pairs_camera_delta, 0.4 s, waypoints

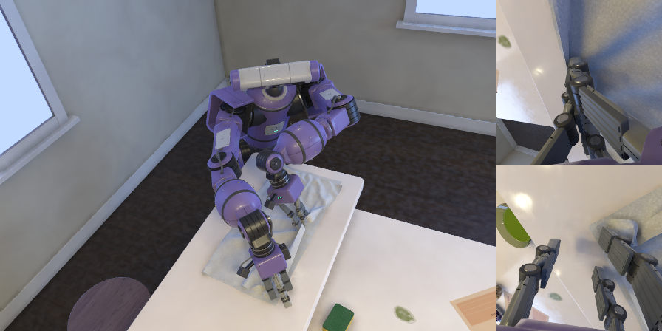R 100 372 1194, 34 86 38, -24 -32 92, 50. L 182 182 1375, 47 78 41, -73 9 67, 0. Camera 1111, -10 -74 -66

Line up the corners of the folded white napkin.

R: position x=-1 y=+3 z=+0 rotation rx=-0.2 ry=+0.0 rz=-0.1 grip=-1 | L: position x=+2 y=+3 z=+2 rotation rx=-1.4 ry=+1.3 rz=-1.9
